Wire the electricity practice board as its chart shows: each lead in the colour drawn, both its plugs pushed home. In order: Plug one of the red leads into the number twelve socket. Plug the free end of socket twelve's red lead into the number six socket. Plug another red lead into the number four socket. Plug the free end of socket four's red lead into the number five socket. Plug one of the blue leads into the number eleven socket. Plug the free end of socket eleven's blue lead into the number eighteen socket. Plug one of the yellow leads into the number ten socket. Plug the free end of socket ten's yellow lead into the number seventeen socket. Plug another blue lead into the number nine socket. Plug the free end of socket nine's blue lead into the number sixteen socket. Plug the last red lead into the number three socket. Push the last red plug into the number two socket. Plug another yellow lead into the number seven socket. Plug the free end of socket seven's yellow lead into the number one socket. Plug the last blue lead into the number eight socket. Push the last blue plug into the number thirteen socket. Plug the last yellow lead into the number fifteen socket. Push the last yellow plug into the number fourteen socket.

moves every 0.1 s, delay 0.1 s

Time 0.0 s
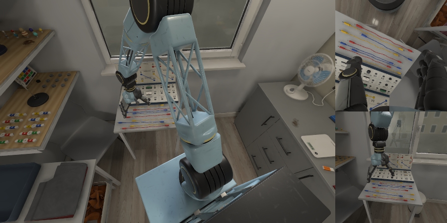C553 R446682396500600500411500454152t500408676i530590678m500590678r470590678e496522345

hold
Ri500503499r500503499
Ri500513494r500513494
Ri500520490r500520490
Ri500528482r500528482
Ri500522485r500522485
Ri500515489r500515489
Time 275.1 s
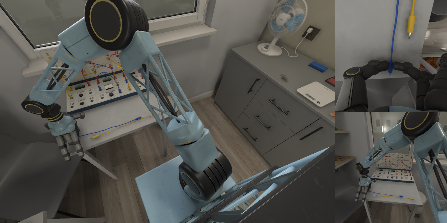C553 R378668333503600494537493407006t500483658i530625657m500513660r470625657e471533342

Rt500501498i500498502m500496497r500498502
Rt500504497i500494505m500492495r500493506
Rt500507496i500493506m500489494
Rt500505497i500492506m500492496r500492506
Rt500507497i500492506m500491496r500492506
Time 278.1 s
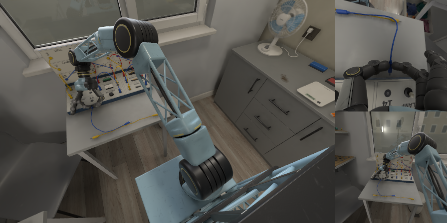C553 R389658376510579439411480460004t500484658i530595676m500511660r470597676e474554366

hold
hold
hold
hold
hold
R499501502
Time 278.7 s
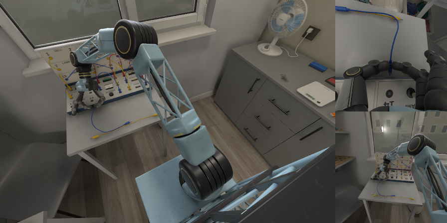C553 R389660377510579439411480460004t500484658i530595676m500511660r470597676e473556367

R498501504501500500500
R497498506502500501500
R497493506505501502500
R497489507513503503500
R497488507522504505500
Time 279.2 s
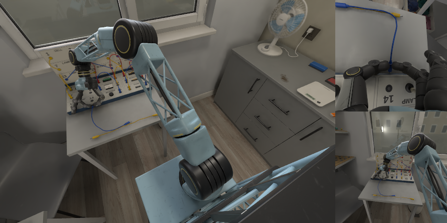C553 R387659379508582444411480459004t500484658i530595676m500511660r470597676e473555366

R497488507529505506500e521450467
R497490507534505507500e526451466
R496492507534504508500e518454458
R495491506531502508500
R496488506522501505500
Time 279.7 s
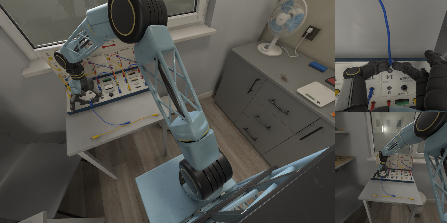C553 R385654384493600494409492459004t500484658i530595676m500511660r470597676e482532349

R497484508512499503500e500484475
R494484517505493501500e501497496
R489486525501485501500t500508496i500499501m500488493r500499500e501509515
R486493534500475500500
R484498538500468500500
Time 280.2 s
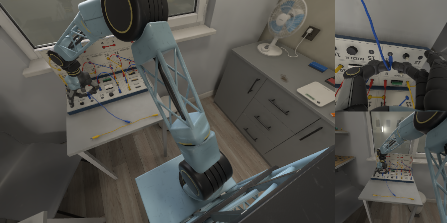C553 R381646393488599508417494445004t500484658i530595676m500511660r470596676e482526341

R484503538500469500500r500498500
R485505535500474501500
R489506523500484501500
R495506512
R498504503501499500500
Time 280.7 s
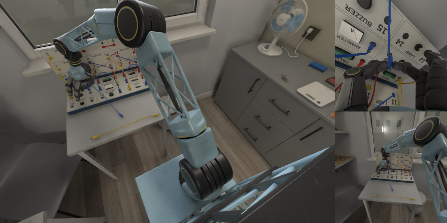C553 R373648410486599502449494414004t500484658i530594676m500512660r470594676e481541359

hold
hold
hold
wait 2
R500501501501500500500
R499503501503500500500
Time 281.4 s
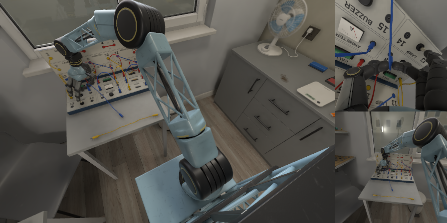C553 R373649410486599503449495414004t500484658i530594676m500512660r470594676e480542359

hold
R499501500
R499502501
R498504501
R498504500
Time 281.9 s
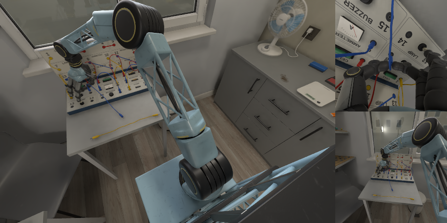C553 R372650411486599505449497414004t500484658i530594676m500512660r470594676e479542359

R500504500
R500504499
R500504499
hold
hold
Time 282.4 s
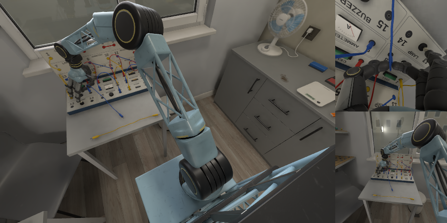C553 R372652411486599504449496414004t500484658i530596675m500512660r470594676e478543359

R500506500
R500508500t500511494i500499500m500482490r500502500
R500511500t500513492m500479487r500501500
R500512501
R501513501i500495503
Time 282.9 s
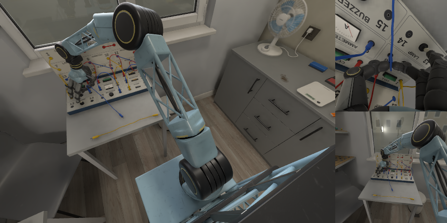C553 R371653411485599504449496414004t500484658i530600673m500512660r470596676e478543360

R501514501
R501513501
hold
hold
hold
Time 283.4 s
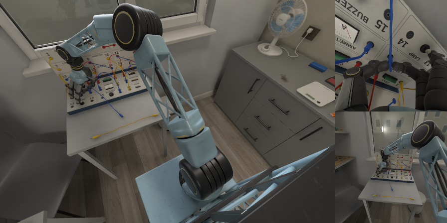C553 R371655411486599504449496414004t500484658i530603672m500512660r470595676e478544360

hold
R500507501t500507496i500496502m500489494
R500506501t500500499i500500501m500499500
R501502501t500499500i500499500m500501500
R501496501i500499500
R501486500t500498500
R502473499500500500500m500502500
R506457496499500501500t500495500i500503498m500506500r500505497
R511447493498500501500t500494500i500511493m500508500r500516491
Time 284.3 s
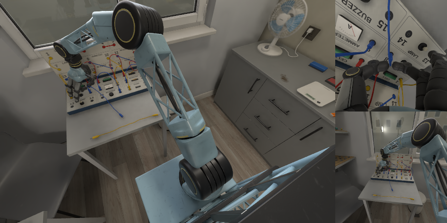C553 R372649411486599505449497414007t500482657i530603672m500513660r470595676e479541358

R524449488497499499500i500513492r500520488
R536461484497499497500i500512492r500519488
R547478478497500495500i500510493r500512491
R555493472496500494500i500509493r500509494
R559502469496500494500i500507494r500506495
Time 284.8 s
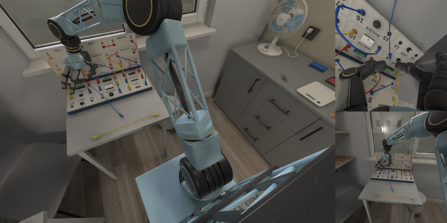C553 R387627403488599501449495414020t500477657i530617663m500520660r470617663e493526349

R559502470496500494500r500505496
R548501475496500495500i500502498
R534503482497500496500r500503497
R518503490r500503497
R507501496i500501500
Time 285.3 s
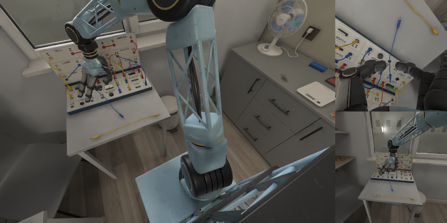C553 R414627390496600497449495414021t500476657i530624657m500520660r470620661e508514336

Rr500503497
R500501500499500499500r500503497
Rr500503497
Rr500503497
Rr500503497
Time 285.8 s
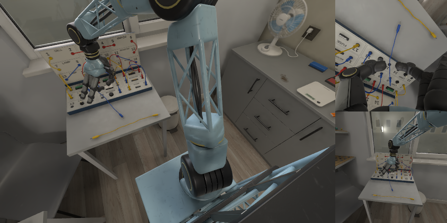C553 R416628389497600495449495414021t500476657i530625657m500520660r470618663e508514336

hold
R500501499499500499500t500502500m500499500r500508493
R503507495497501496500i500499501m500498499r500508493
R507517489494503491500i500499500m500499500r500508493
R512531480488507485500m500498500
R517541472483509479500i500501499m500500501
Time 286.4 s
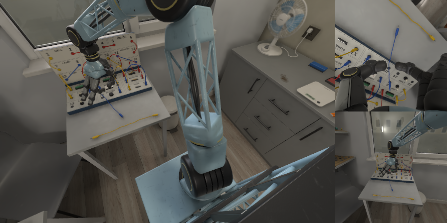C553 R417631386504599491447494416018t500478657i530624657m500519659r470620661e506516339

R519548470481509479500i500505496r500505496
R517548473483508482500i500505496
R513537481489505489500m500501500
R508525489494503495500
R504511494498501498500
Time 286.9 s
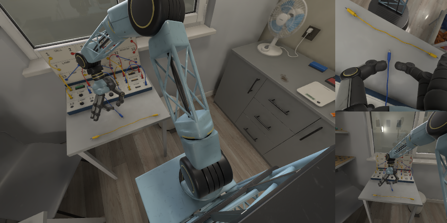C553 R426654372530587462433491426018t500478658i530625657m500519660r470624657e493531355

hold
R500500499
hold
hold
hold
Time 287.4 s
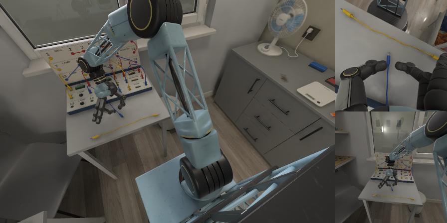C553 R427657370531586460432491427019t500478658i530623658m500520660r470625657e492532356

R501507501
R503515501500499500500
R504520501
R503520501500499500500
R502517501
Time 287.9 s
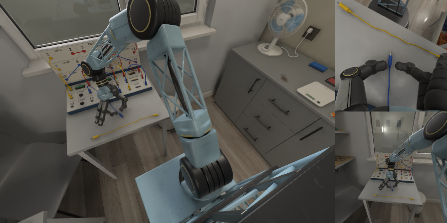C553 R428663371532586460433491427019t500478658i530623658m500520660r470625657e491535358

R501512501
hold
R500501500
hold
hold
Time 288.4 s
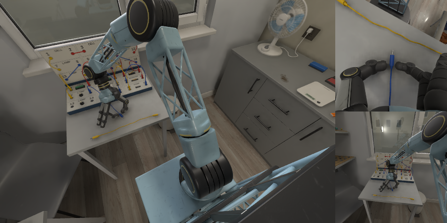C553 R429668371532586460433491426018t500478657i530623658m500520660r470625657e490537360

hold
R499500500t500503500m500496500
R498500500t500505500m500495500
Rm500495500
Rt500504500m500495500
R500500500t500503500m500495500
Rt500503500m500495500
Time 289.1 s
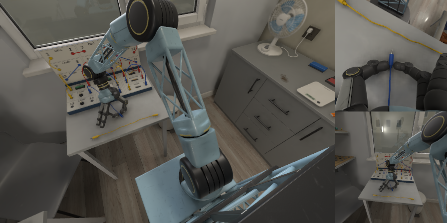C553 R428668371532586460433491426009t500483657i530623658m500515660r470625657e489537360

Rt500504500m500495500
R500499500t500500499i500501499m500498499r500499500
R499496500t500502498i500499501m500495496r500497503
R497490500501500501500i500497503m500494496r500493506
R490478499503502504500t500505498i500495504m500492496r500493506
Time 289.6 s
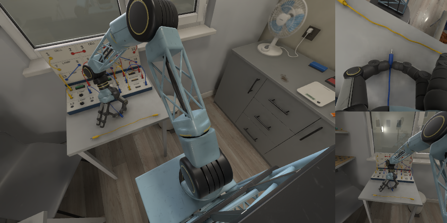C553 R428667371532586460433491426004t500484658i530623659m500511660r470624657e489537360

R480469499506504506500i500495504r500493506
R466468502511507511500t500506497i500494504m500491496r500492506
R452473505516510515500i500492506r500492506
R444479507520511517500t500505497i500492506m500493496r500493505
R440485509523512518500t500506496i500492505m500491495r500493505
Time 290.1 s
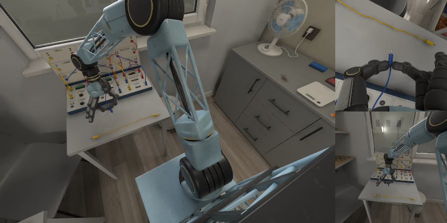C553 R413653372514595473427491432004t500484658i530615665m500511660r470613667e492527349

R441488509524512518500t500507496i500492505m500490495r500494504
R444488509523511517500t500508496i500493504m500489494e490488472
R448489507522510515500t500509495i500492504m500487493r500498501e489494482
R454491507520509513500m500486492r500499501e486498486
R457492506519508511500t500510495i500494503r500498501e482501486
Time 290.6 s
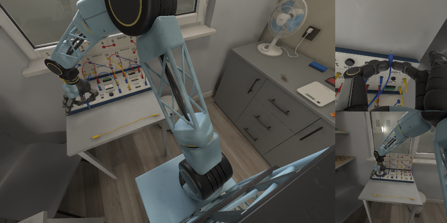C553 R382646378484598513416494446004t500484658i530603672m500511661r470605672e487520335

R460495506518507510500i500494503e478504486
R463500507517507509500r500501499e475507488
R466504507517506509500t500509494r500499500e473509489
R471509507515504507500e471510487
R477513506512503505500r500497502e472510486
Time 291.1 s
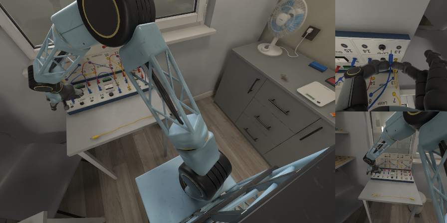C553 R361644382473585545410494456003t500484659i530595676m500511661r470604672e475524330

R485511504509502504500r500496502
R491508502506501503500
Rr500498501
R499501501t500508495i500499500m500488493r500498501
Rt500505496m500492496r500497501
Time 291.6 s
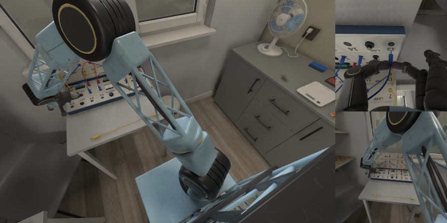C553 R353649384470577556409494459004t500484659i530595676m500511661r470599675e465527326

Rm500493496r500498501
Rr500498500
Rt500505497r500498500
hold
hold
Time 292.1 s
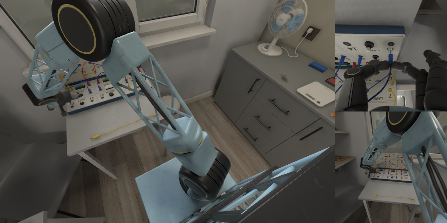C553 R353649384469577557409494459004t500484658i530594677m500511661r470595676e465527325

hold
R500500501493500496500
R499500502485499492500
R499501503480499490500i500501500m500492496
R498501502477499489500t500506497m500490495
R498501500481499491500t500507496m500489494
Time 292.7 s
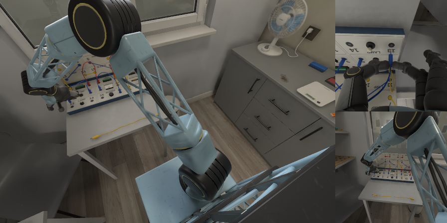C553 R353649384477588542409496459004t500484658i530594676m500511661r470595676e467531335

R500501501490499496500m500488493
R500500499t500508495m500487492
R500499500499500500500m500488493r500499501
Rt500505497i500499500m500492496
R500500500
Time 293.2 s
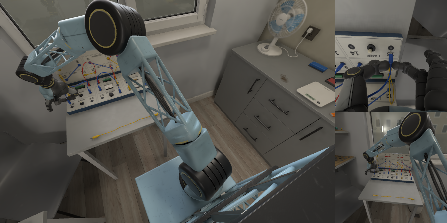C553 R353649384484595526409496459004t500484658i530595676m500511661r470595676e467538345

hold
hold
hold
R501501498
R501503496
R500504497
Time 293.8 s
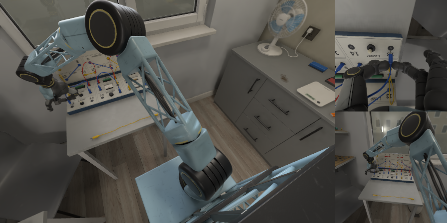C553 R353650384484595526409496459004t500484658i530594677m500511661r470594677e467538345

R500503499
R500502500
hold
hold
hold
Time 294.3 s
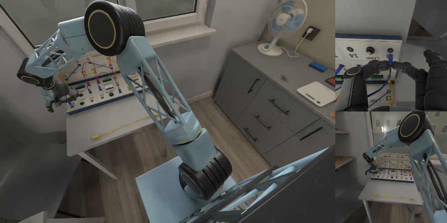C553 R353651383484595526409496459004t500484658i530594677m500511661r470594677e467538345

Ri500501500m500492495
R500501500
R500502500m500491495
R500502500
R500502500
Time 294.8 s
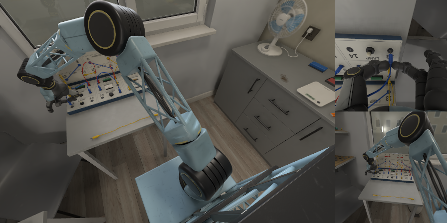C553 R353652383484595526409496459004t500484658i530595676m500511661r470594677e467538345

R501502499
R501502498
R501503498t500506496m500490494r500501500
R501502498t500507496m500488493
Rt500508495m500487492
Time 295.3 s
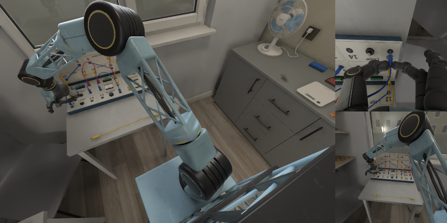C553 R353652383484595526409496459004t500484658i530595676m500511661r470594677e467538345

R501502498t500509495m500485491
R502502497t500510494m500484490
R502502497m500483490
R501502497
R501502497
